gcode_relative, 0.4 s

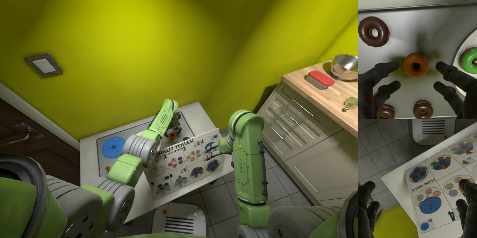R 348 -173 280, 0 0 -100, 0 100 0, 126, tips 18 -74 147, 18 74 147, -18 74 147, -18 -74 147. L 569 93 71, -1 0 -100, -39 92 1, 55, tips 19 36 146, 18 -35 147, -18 -36 146, -18 36 146. Base. Camera 106 5 880, 58 5 -81, 8 -100 0

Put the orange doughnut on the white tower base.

T2 G91 G1 X1.1 Y-1.1 Z-10.0 A0.2 B-0.2 C-3.9 S55.3
